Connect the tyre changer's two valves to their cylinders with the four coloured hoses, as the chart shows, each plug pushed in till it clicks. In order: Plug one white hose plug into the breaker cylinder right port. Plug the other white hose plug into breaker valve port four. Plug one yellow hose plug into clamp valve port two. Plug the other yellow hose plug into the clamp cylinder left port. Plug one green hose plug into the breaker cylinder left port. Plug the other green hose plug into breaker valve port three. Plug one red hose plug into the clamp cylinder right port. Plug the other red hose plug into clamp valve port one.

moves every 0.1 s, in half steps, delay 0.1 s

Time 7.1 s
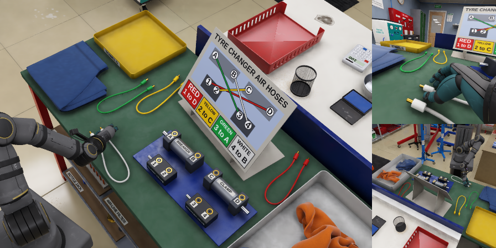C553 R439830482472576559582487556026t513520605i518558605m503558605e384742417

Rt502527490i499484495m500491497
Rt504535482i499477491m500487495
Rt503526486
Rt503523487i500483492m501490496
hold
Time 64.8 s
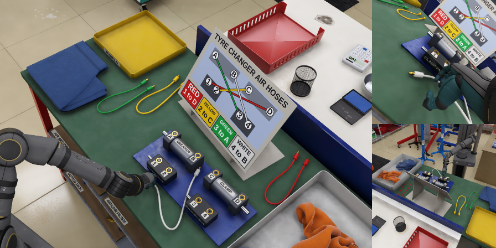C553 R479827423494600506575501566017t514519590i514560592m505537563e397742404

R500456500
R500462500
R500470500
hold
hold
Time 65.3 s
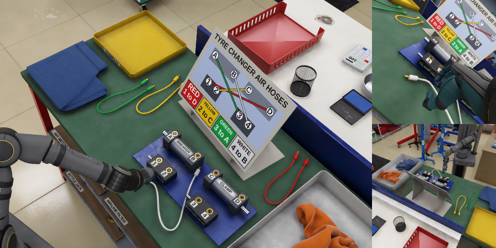C553 R479820423494600506575501566017t514519590i514560592m505537563e394738402

hold
R502498499
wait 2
Rt500499501i500501501
Rt501495507i500507508m499501510
Rt501485513i501518513m498511528
Rt501476512i503523511m498537540
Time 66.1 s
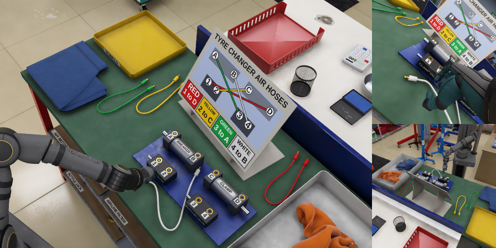C553 R479819423494600506575501566022t514516595i514565598m505536569e394738402

Rt500476505i504518504m499548531
Rt498485500m500536514
Ri502504499m501521501
Rm500510499
hold
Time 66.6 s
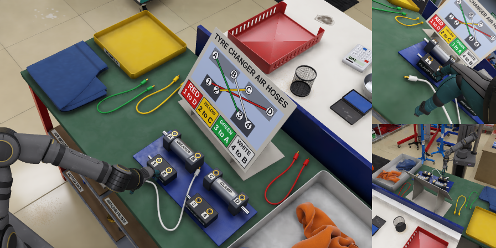C553 R479819423494600506575501566081t513490603i517585606m504584606e394738402

hold
hold
R501500502
R498500504 B500499499
R493500508500498500500 B500498498
R490500510 B500496497
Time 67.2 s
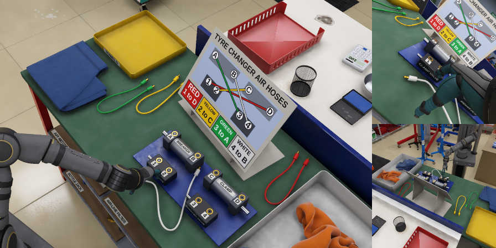C553 R479819423494600506575501566081t513490603i518589604m503589605e394738402

R484500515 B500494495
R481500520500496500500 B499493494
R476500524 B499492493
R471498531500496500500 B499491492
R466500534500496500500 B499489491
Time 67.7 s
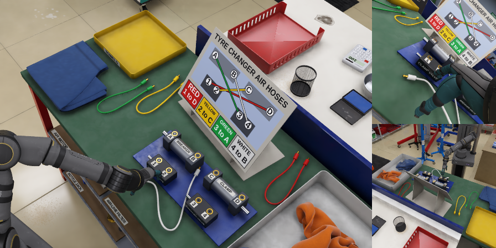C553 R480819422494600506575501566081t513490603i518589604m503589605e395738399

R464500539500494500500 B499488490
R458500541500494500500 B499487488
R456500545500494500500 B499486488
R453500547500492500500e468490492 B499486487
R450498550501492502500 B499485487
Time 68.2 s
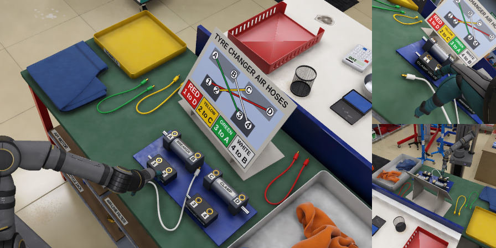C553 R481819421494600506576501565081t513490603i518589604m503589605e395737394

R447498552501492502500 B499484486
R445500553501492502500 B499483485
R445500556500492500500 B499483485
R443500557500492500500 B499483485
R442500559500492500500 B498483485
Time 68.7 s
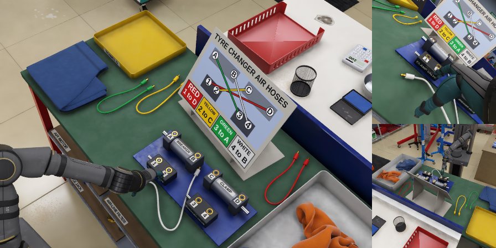C553 R481819421494600506576501565081t513490603i518589604m503589605e398736386

R442500559500492500500 B498483485
R442498559500492500500 B499483485
R442498559500492500500 B499483485
R443500557500492500500 B499483485
R444500555501492502500 B499483486
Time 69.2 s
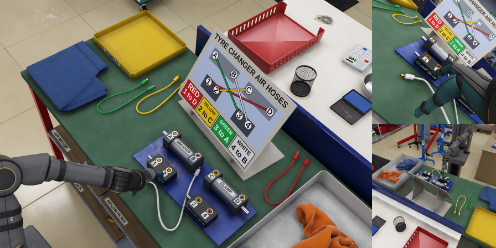C553 R481819421494600506576501565081t513490603i518589604m503590605e399736380

R447500552501492502500 B499484487
R450500550501492502500e473502495 B498485487
R452500548500492500500 B498486488
R455500546500492500500 B499487488
R459498542500494500500 B500488489
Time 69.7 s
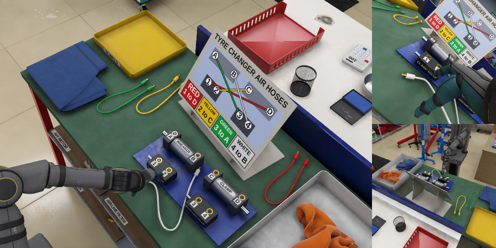C553 R480819421494600506576501565081t513490603i518589604m503590605e400737373

R463500540500494500500 B499489490
R466498534 B499490492
R470498529500496500500 B499492493
R475500527 B500493494
R481500520500496500500 B500494495
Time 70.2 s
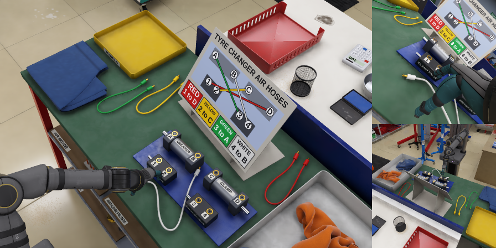C553 R480819422494600506576501565081t513490603i518589604m503590605e401739369

R485500517 B500495496
R490500510
R493500508 B500499499
hold
R500498500
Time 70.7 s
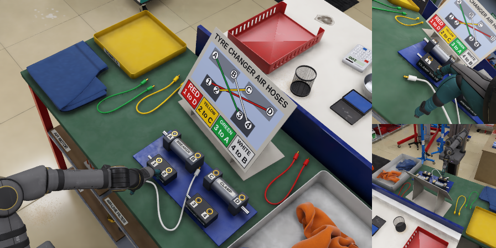C553 R479819423494600506575501566081t513490603i518589604m503590605e401740368

hold
hold
R502500499
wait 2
R500502503501494502500t500508501i500496501m500496500
R498504507502488503500t500513501i500491501m500490500
R497508512505480503500t500515501i500488501m500488500
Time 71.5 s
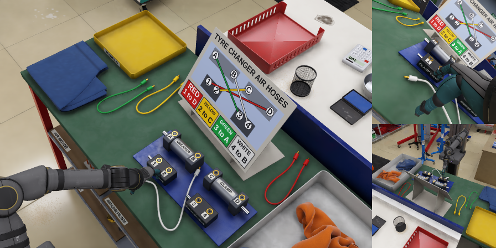C553 R479819423494600506574501567080t513494604i518586605m503587605e401740368

R496510518507472505500t500512500i500488500m500488500
R495512519508468504500t500512500i500489500m500488500
R495512522509466505500t500513500i500489500m500488500
R493514521509464505500t500513500i500489500m500488500
R495514522509464505500t500504500i500488500m500488500
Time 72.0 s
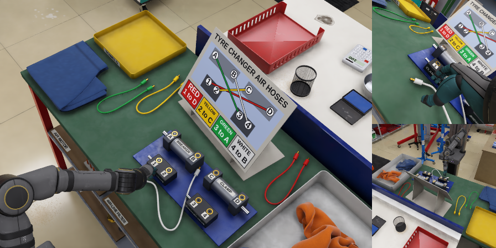C553 R478822427489599509559499581037t513517605i518566606m503566605e408739369

R495514522509464505500t500503500i500494500m500495500
R495514522509464505500t500503500i500495500m500495500
R493516521508464507500t500509498i500494498m500498499
R493516521508466507500t500501500i500498500m500498500
R495514517508470507500t500507498i500495499m500497499
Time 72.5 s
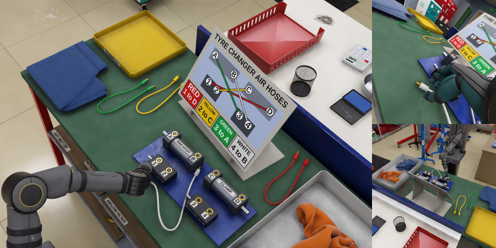C553 R476825431484598511540497592021t513523604i518556605m503558605e414741371

R498510514507476505500t501516495i499489497m500494498
R499506508t500498500i500502500m500500501
Rt500493502m500502501
hold
hold
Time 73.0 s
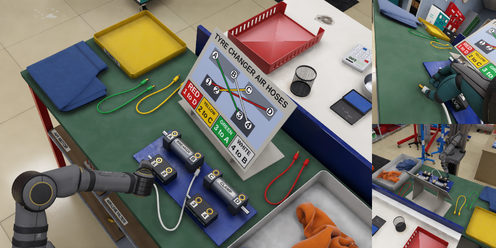C553 R475826434480597511528495596020t513524604i518556605m503557605e418744374

hold
R502502499
R500506497500502500500
R500510497
R500512497500504500500
R502512499
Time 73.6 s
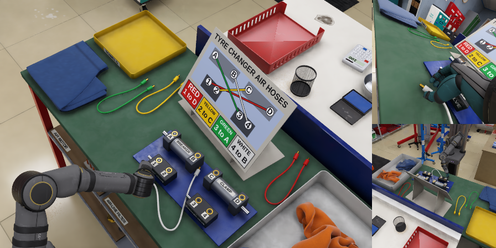C553 R475828434480597511528495596023t513522605i518557605m503557605e418744374

R502514499
R502498499500500500500
hold
hold
hold
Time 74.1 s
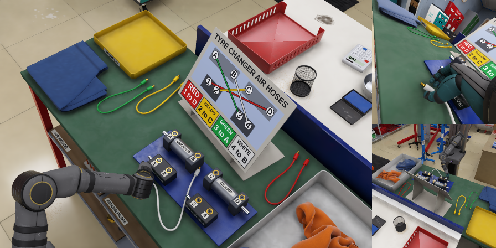C553 R475828433480597512529494596023t513522605i518557605m504557605e418744374

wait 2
R502500499500502500500
R502500496
R502500493
R504500492
R501502492501500502500
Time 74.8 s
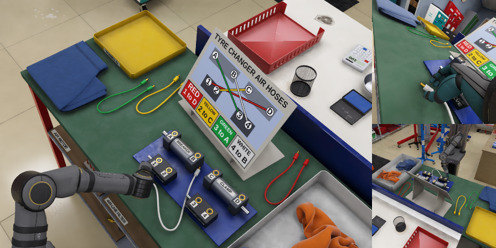C553 R475828433480597512530494595023t513522605i518557605m503557605e418744374

R501504492
R501506494
R501506494
R501508494
R501508494
